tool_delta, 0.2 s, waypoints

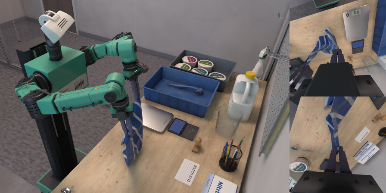R -45 685 661, 21 97 -10, 98 -21 0, 8. L -18 642 861, 18 98 -9, 61 -4 79, 2. Camera 1807, 2 60 80, 100 -3 0

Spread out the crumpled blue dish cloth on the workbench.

R480522480490496509500 L456509492497486511501
